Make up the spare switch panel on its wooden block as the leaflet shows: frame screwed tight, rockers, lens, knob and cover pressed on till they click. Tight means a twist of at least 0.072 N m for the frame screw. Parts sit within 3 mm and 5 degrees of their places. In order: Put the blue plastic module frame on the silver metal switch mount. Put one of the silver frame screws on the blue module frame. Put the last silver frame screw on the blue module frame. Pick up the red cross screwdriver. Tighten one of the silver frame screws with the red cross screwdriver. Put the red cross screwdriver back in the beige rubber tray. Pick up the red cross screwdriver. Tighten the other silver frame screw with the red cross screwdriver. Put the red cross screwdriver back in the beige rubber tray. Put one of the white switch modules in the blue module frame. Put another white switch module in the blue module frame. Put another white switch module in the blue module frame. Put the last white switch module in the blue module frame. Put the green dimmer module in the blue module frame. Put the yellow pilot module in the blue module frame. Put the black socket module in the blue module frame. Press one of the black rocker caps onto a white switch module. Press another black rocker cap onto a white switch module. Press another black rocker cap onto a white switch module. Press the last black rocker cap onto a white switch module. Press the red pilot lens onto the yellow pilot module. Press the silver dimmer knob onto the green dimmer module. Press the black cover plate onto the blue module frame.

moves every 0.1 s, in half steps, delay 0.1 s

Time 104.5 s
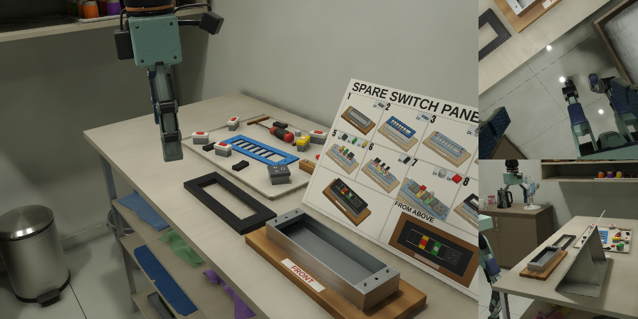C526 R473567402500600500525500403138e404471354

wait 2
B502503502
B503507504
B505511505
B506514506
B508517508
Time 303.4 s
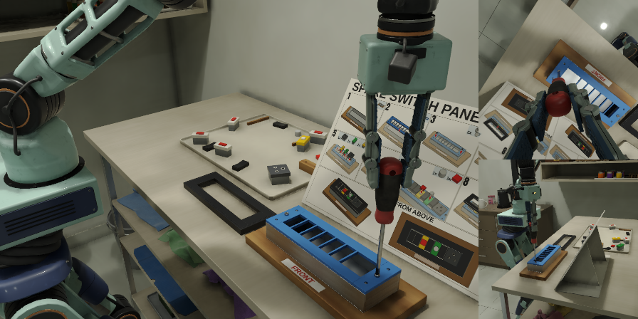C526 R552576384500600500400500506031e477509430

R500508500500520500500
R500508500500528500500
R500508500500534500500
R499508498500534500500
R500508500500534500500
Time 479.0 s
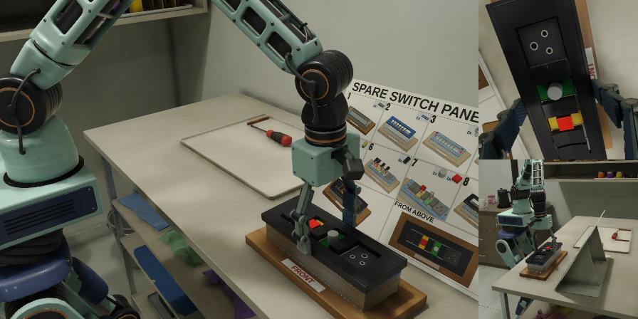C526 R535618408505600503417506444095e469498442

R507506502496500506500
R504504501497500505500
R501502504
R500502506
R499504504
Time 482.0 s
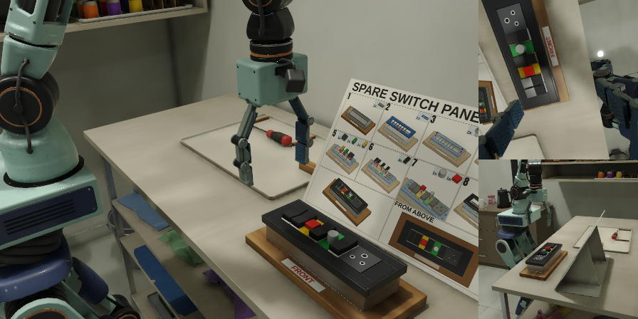C526 R514587414501600500417500444106e441478447

hold
hold
hold
hold
hold
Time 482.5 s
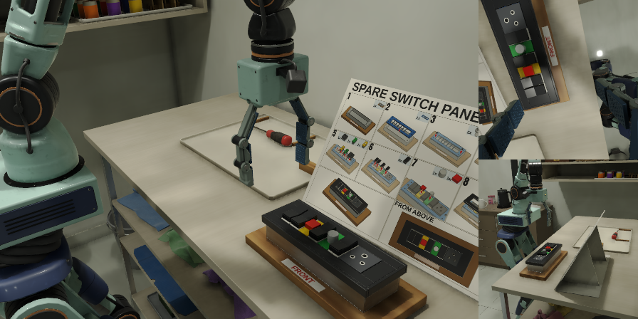C526 R514587414500600500417500444106e442478447

hold
hold
hold
hold
hold
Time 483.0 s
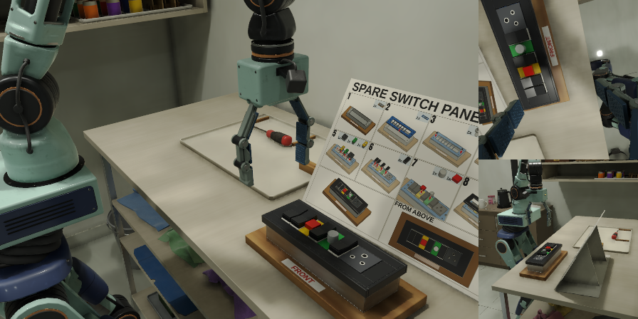C526 R514587414500600500417500444106e442478447

done
